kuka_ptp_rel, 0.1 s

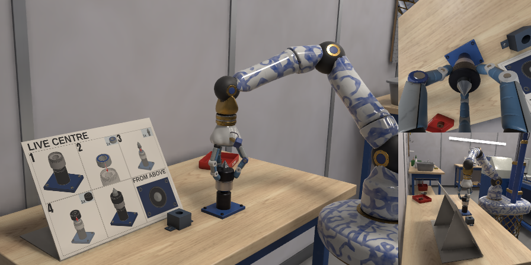R joints 12 39 65 96 -37 69 30, 453 251 979, 0 0 -100, 85 52 0, 51, tips 0 -34 146, 30 16 146, -28 17 146. Torso joints 504. Base. Camera -417 1337 1445, 65 -72 -24, -74 -67 2

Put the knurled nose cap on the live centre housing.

PTP_REL {A1 -1.32, A2 -1.49, A3 -2.60, A4 0.07, A5 2.08, A6 -1.03, A7 9.86}
GRIP(36.1)
